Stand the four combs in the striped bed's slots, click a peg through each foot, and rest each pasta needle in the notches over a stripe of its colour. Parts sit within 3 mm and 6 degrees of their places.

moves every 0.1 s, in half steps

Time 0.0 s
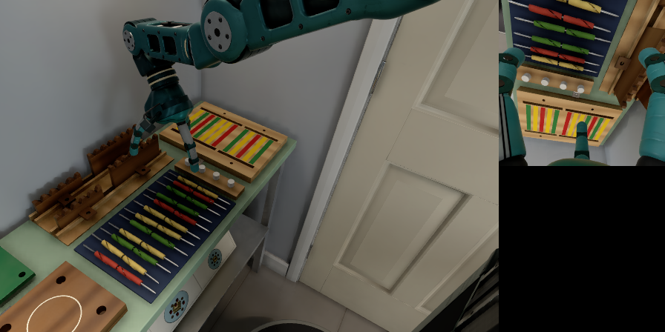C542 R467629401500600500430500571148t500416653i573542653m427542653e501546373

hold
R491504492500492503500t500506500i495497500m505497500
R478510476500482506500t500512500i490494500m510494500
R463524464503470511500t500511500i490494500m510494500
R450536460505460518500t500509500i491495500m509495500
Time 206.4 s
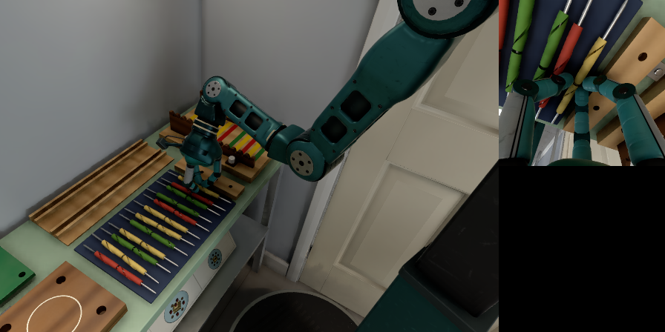C542 R484659403499600500551501586010t500478653i509505652m493504653e541603375

Rt500519491i477487484m521488484
Rt500526486i471483475m529483475
hold
hold
Rt500521489i475486480m525485479
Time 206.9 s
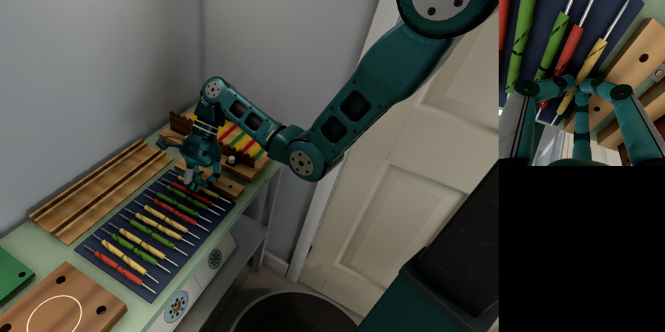C542 R484659403499600500551501586004t500481651i505503651m494503651e541603375

Rt500517492i479488485m521488484
R503504502t500513494i484491489m516491488
R502500501t500511496i487492492m514492491
R502492501i487492491
R502482501m514492491
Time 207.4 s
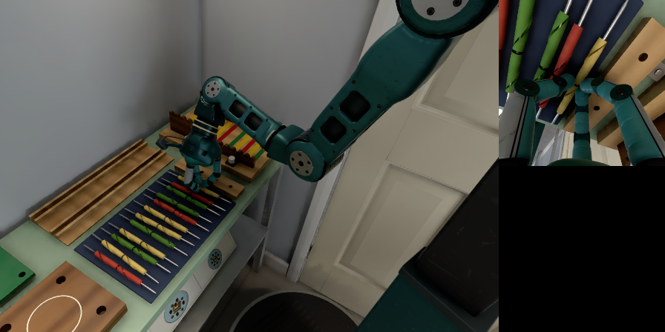C542 R484659403500600500551500586005t500481652i506503651m494504651e542603375

R499470502t500512495i486492491
R499464502
R499474502
R500490500
hold
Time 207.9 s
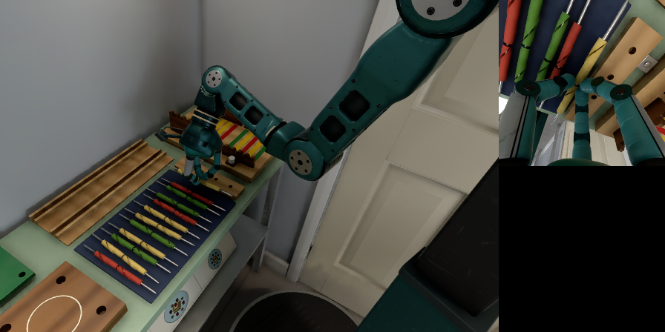C542 R484653404500600500551500586005t500481652i506503651m494504651e541603375

hold
R504480505502508501500
R510460513502520504500
R519446524504534505500
R525446534504544505500
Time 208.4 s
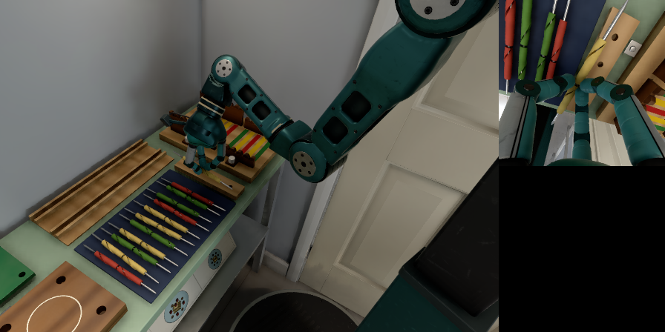C542 R485646406498600502561500579005t500481652i506503651m494504651e543603374

R530454543505552506500
R534468548506556509500
R536478552506558509500
R536486552503558510500
R535492554501556508500
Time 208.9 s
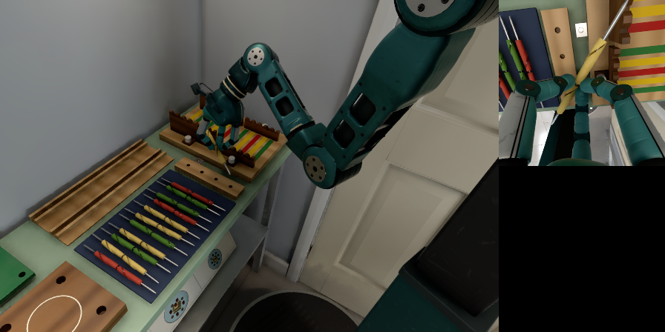C542 R494638420492599507593505536005t500481652i506503651m494504651e550605372

R535498554500556510500
R535502554500558510500
R535506554497558510500
R537510558496558509500
R537512558494556508500
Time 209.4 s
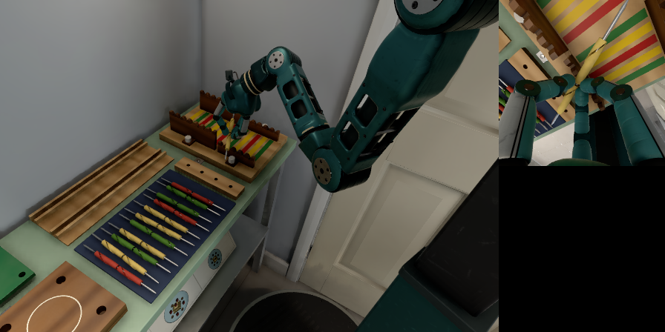C542 R503639434488599509598513486005t500481652i506503651m494504651e554606370

R539514557494556508500
R538518556494552508500
R532528547495544506500
R525534536498534503500
R516538519500520503500
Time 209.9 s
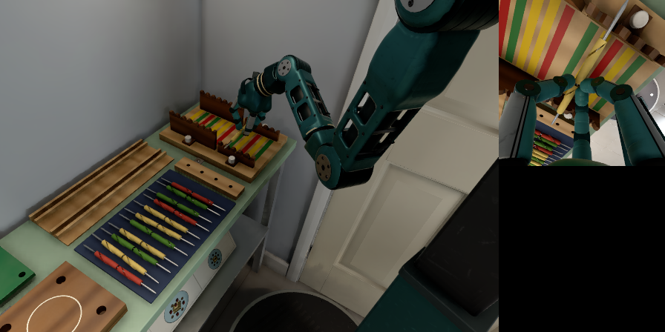C542 R511645446486599509584517449005t500481652i506503651m494504651e556606371

R507536508
R500524500
hold
hold
hold
R497502498
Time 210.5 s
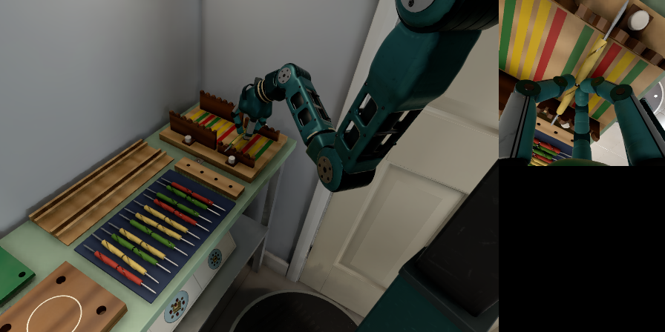C542 R512649447485598510584518448005t500481652i506503651m494504651e556606370

hold
R497502498
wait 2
Rt500510495i488493492m512493492
Rt500506497i497498496m503498496
Rt500501499i507504500m493504500
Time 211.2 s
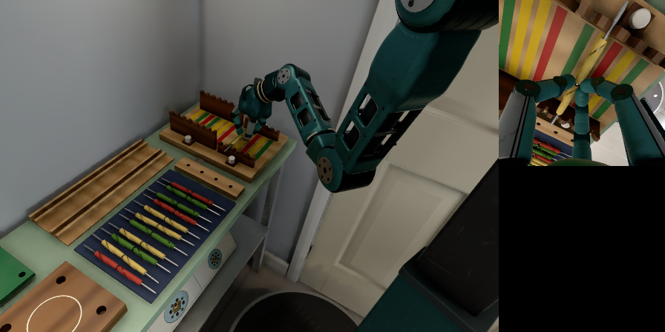C542 R512649446486598510584518448005t500481652i506503651m494504651e557606370

Rt500500501i511506501m490506501
Ri511506502m490506502
Ri508505502m491505502
Ri503502501m497502501
hold
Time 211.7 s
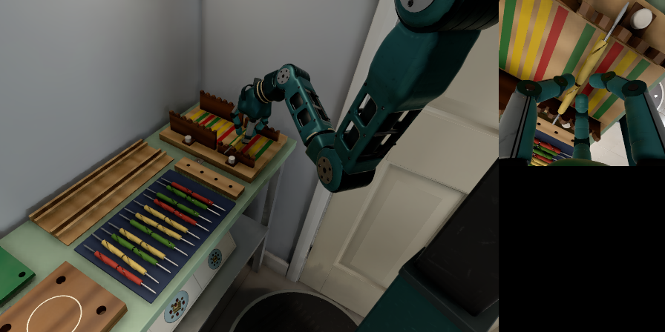C542 R511649446485598510584518448023t500481653i517510652m482510653e556606370

Rt500500499i499500500m501499500
hold
R501498498
R500494497
R500486497
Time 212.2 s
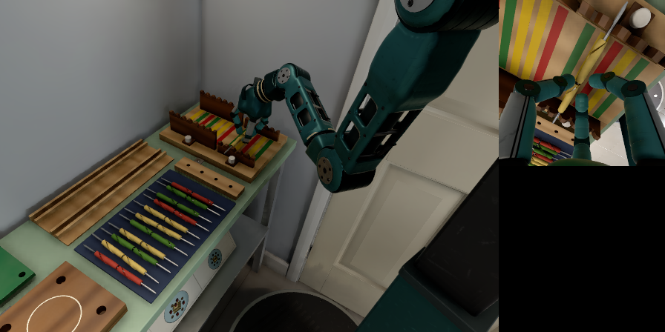C542 R511648446486598510584518448022t500481652i517510652m483510653e557606370

R501476498
R503468500
R504462498
R504468498
R503482500
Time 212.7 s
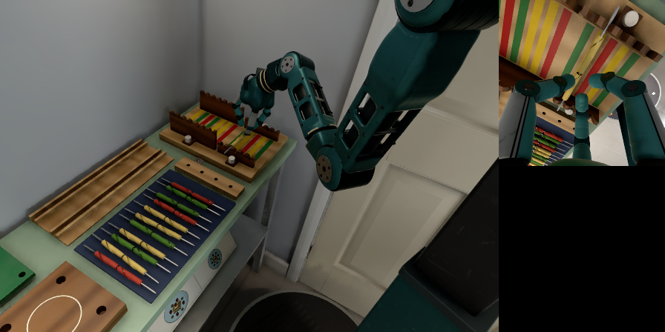C542 R512641446485598510584518448022t500481652i517510652m483510653e556606371

hold
hold
hold
R489496484500488497500
R479494469502476494500
R468500453503462492500
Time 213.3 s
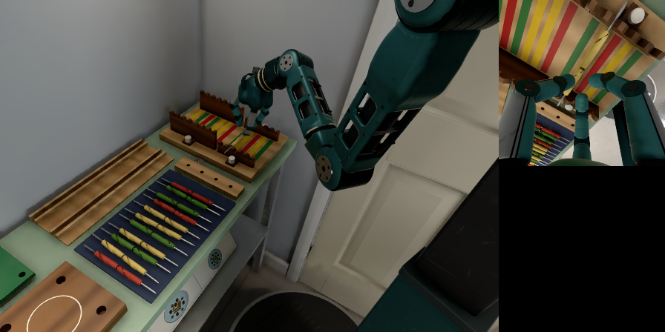C542 R510640443487599510588516455022t500481652i517510652m483510653e556606370

R462508444503452492500
R459510441502444491500
R458510443502442491500
R458510446502442491500
R461512445500442490500
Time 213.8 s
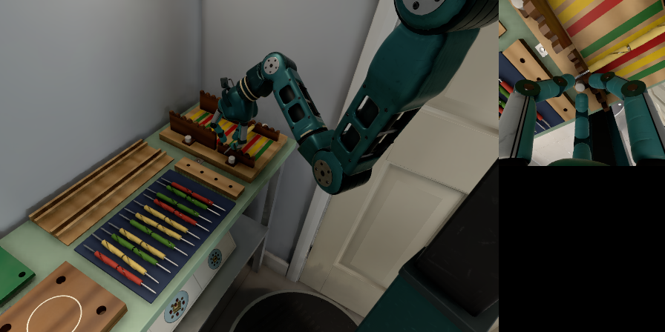C542 R500642428491599507600509501022t500481652i517510652m483510653e554606369

R464512445499442492500
R464510445499442492500
R462510444498440493500
R463510442498440493500
R463512442498442493500
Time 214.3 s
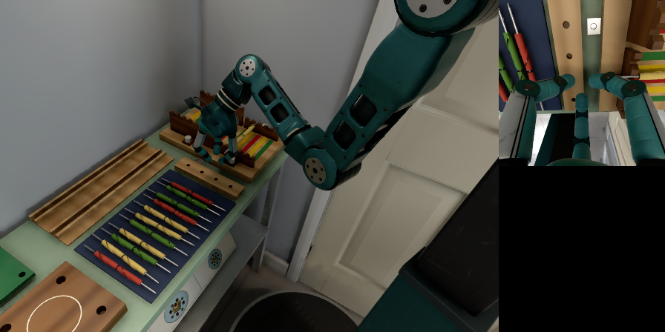C542 R491645414496600503586502551022t500481652i517510652m483510653e549605371

R463512442498442493500
R462514444496446495500
R464516445495450496500
R471518455497462498500
R479518469498474499500
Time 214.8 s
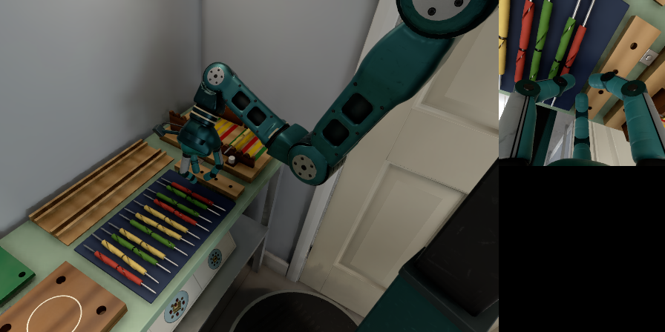C542 R483648401499600501557500582022t500481652i517510652m483510653e542603373

R489512482498488499500
R496504495498496499500
R500500500
hold
R500504500
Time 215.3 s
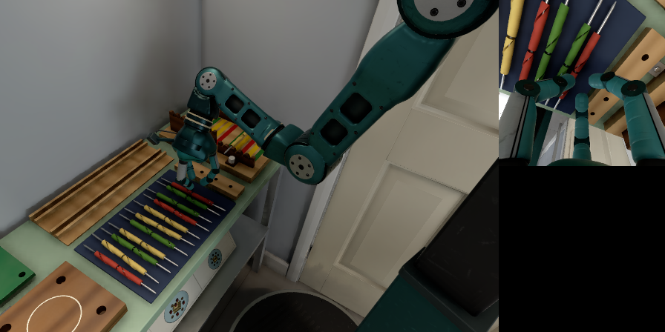C542 R481651398500600500550500586022t500481652i517510652m483510653e541603373

R497520500500498500500
R497538500500496500500
R497542500
R499536502
R502522504
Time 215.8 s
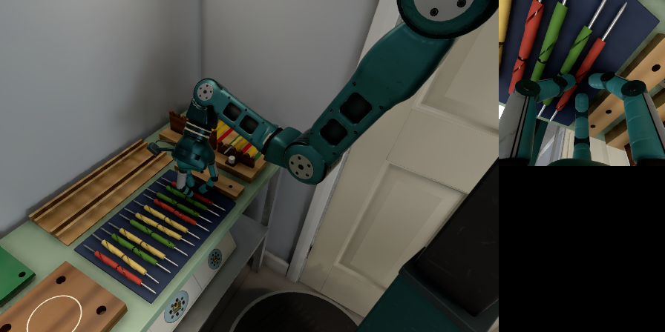C542 R480658398500600500549500587022t500481652i517510652m483510653e541603373

R504510508
hold
hold
Rt500500501
Ri501501501
Rt500502501i499499501m501499501
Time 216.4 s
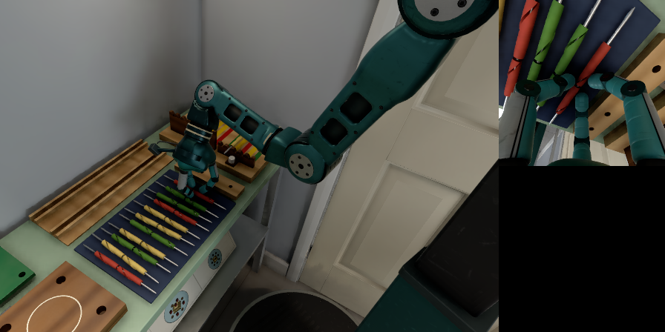C542 R481659398500600500549500587021t500481653i516509652m484509652e541603373

R503506502t500505500i496498500m504498500
Rt500506500
Rt500501500i495497500m505497500
Ri495497500m500500499
Rt500500499i494497499m500500499
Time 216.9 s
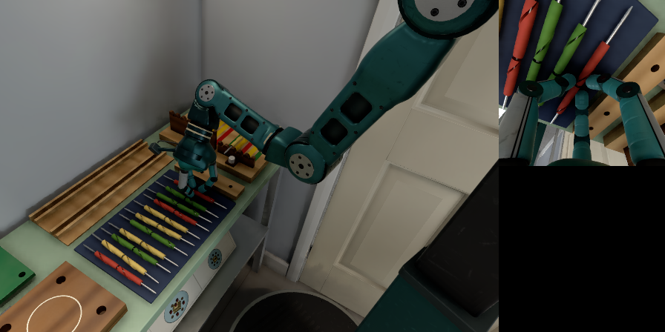C542 R481659399500600500549500587016t500482653i513508653m487508653e541603373

Ri494497499
Ri494497499
hold
Ri494497499
hold
R502508497i494497499
Rt500507497i492495495m506497497
R504508495t500517492i481489487m517490490
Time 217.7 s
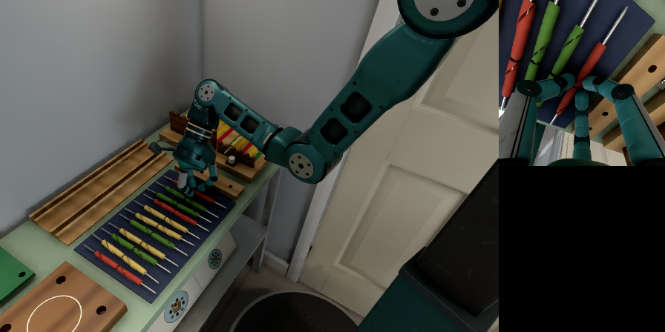C542 R480659399499600500549500587011t500481653i508505653m489506651e541603373

Rt500525486i471483476m526485481
Rt500527485i470483474m523487483
Ri473484476m522487482
R504502498
R504498498
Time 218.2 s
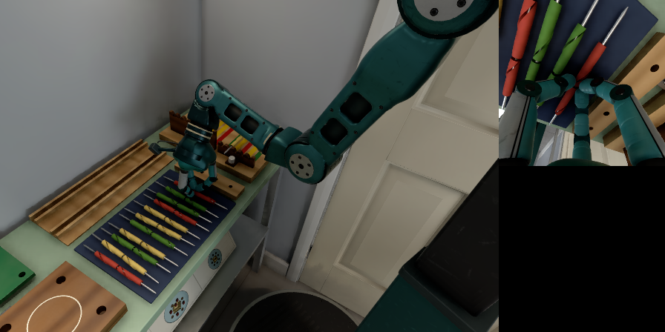C542 R481659399500600500549500587004t500481653i505503651m494504648e541603373

R503490500
R502480501
R502468501
R502466501
R500476503
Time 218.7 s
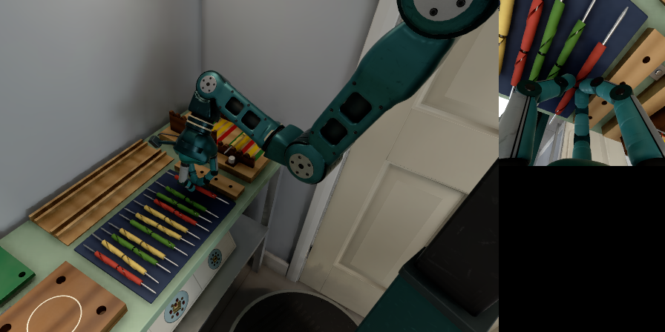C542 R481653399500600500549500587004t500481653i505503651m494504648e541603373

hold
hold
hold
R505480504502508501500
R512458511502520504500
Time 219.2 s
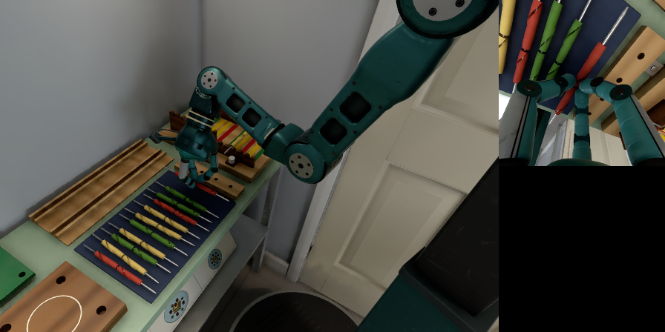C542 R482650400500600501552500585004t500481653i505503651m494504648e541603373

R524446525504534508500
R531448539506544509500
R539460547506550512500
R545474554505554514500
R546486555505556514500
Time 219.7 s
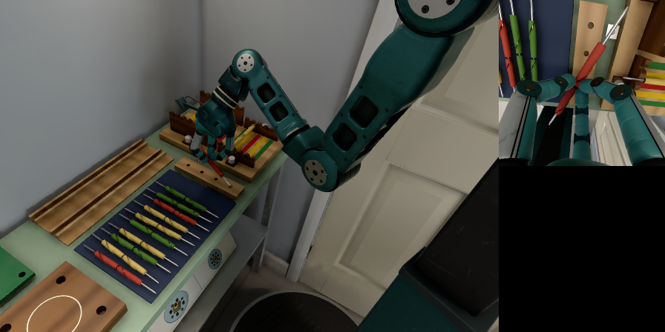C542 R491639411491599506582504557004t500481653i505503651m494504648e549605370

R546492555502558514500
R546496552501556516500
R546500555499556514500
R546502555496556515500
R548504556496556515500
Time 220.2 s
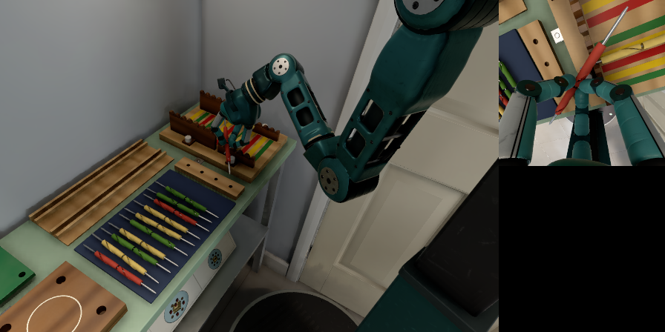C542 R502639425482598511598517510004t500481653i505503651m494504648e557607365

R549506557494556515500
R550508560494554515500
R550510563491554516500
R549514562492552514500
R541524551492544511500
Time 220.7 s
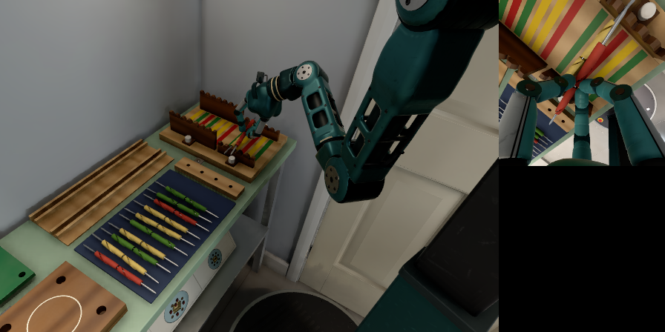C542 R514641441475596514589529463004t500482653i505503651m494504648e559607364

R532534537496532509500
R517538520498518506500
R505536506
R498522499
R500508497501500498500
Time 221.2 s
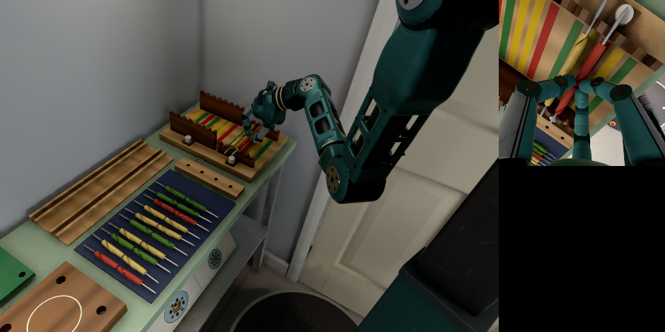C542 R517649445473595515583531453004t500482653i505503651m494504648e560607363

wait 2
Rt500521489i479488484m516490488
Rt500507497i492496495m506497496
Rt500499500i501500500m499500500
Rt500499500i501501500m499501500
Rt500498500i501501500m499501500
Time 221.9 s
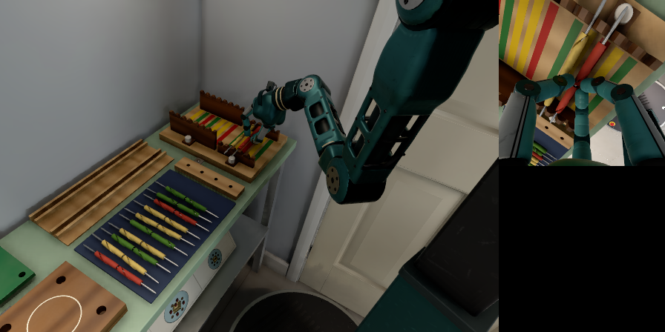C542 R518649444473595515583531453007t500480653i506504651m492504649e560607363

Rt500498500i502501500m498501500
Rt500498500i503502500m497501501
Rt500500499i508505500m495503502
Rt500502500i508505501m494503503
Rm495503502
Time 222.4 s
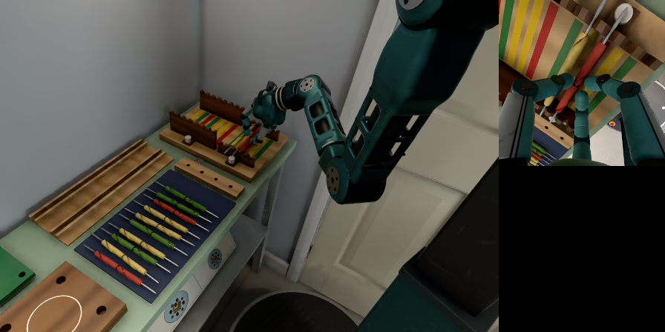C542 R518649444473595515583531453017t500479652i513508651m488507650e560607363

Rt500502500m496502502
hold
hold
R500496500
R500488500
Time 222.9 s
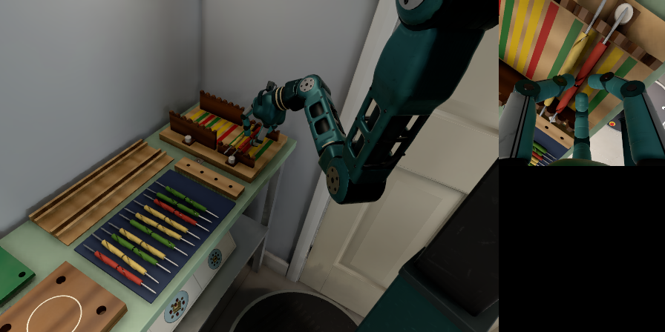C542 R518649444473595515583531453021t500481652i516509652m484509652e560607363

R501478498
R504472498
R505466496
R504462498
R503472500
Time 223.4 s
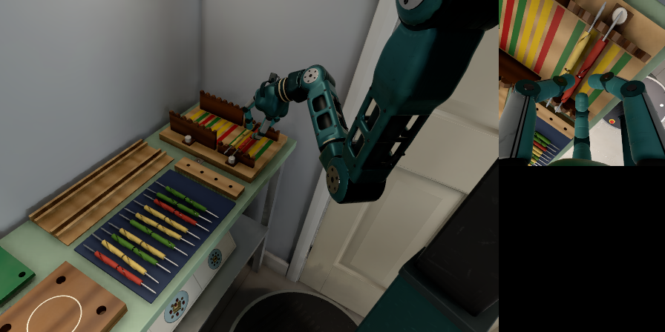C542 R518641444473595515583531453021t500481652i516509652m484509652e560607363

hold
R500500500
hold
R498500496500498500500
R486498482502488497500
R470498467503478492500
